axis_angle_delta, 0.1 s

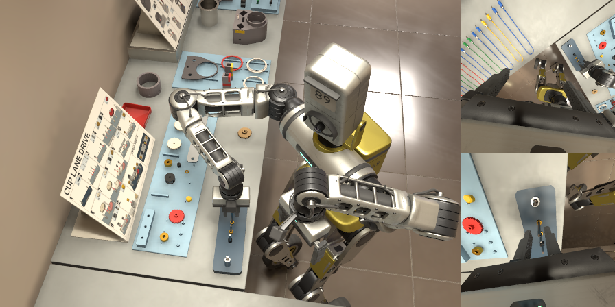R 314 -86 88, 0 0 -100, -85 53 0, 26. L 331 231 474, 0 0 -100, 0 -100 0, 110. Base. Camera 714 584 1482, -30 -50 -81, -85 52 -1

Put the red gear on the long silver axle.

right position: 1.9 -1.6 3.2; rotation: -0.25 0.24 -0.94 0.5
left position: 0.0 0.0 0.0
base: 0.0 0.0 0.0
